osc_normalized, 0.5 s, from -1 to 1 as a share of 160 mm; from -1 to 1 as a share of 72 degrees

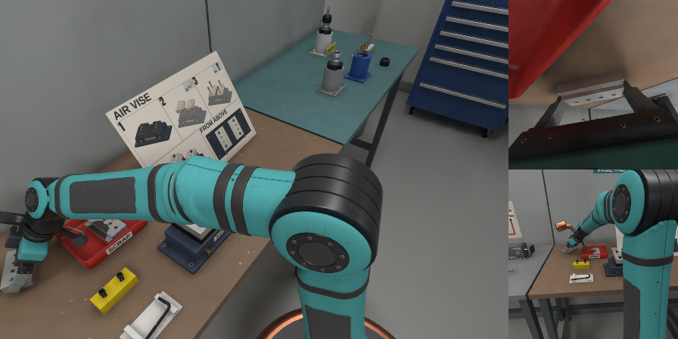R 789 91 878, 47 43 -77, -67 74 0, 96. Camera 165 256 1525, 25 -69 -68, -94 -34 0

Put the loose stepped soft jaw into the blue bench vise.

[-0.145, -0.117, 0.363, 0.001, 0.084, -0.113, -0.56]
